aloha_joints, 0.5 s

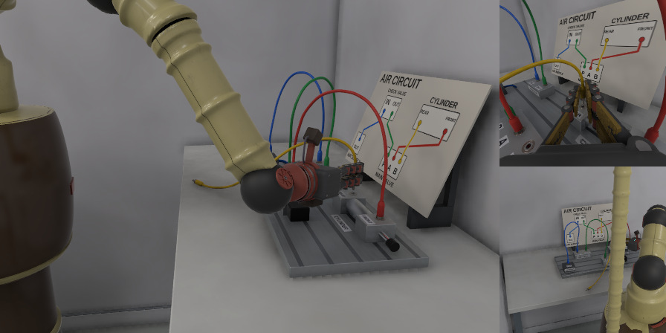R joints 43 58 37 50 100 73 33, 772 -330 887, 86 48 -14, 49 -87 3, 11. Torso joints 258. Camera 321 -1012 1138, 30 91 -29, 95 -32 0
[0.747, 1.009, 0.653, 0.871, 1.751, 1.276, 0.572, 0.09, 0.258]

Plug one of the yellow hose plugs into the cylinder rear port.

[0.747, 1.044, 0.646, 0.849, 1.753, 1.278, 0.566, 0.00, 0.257]
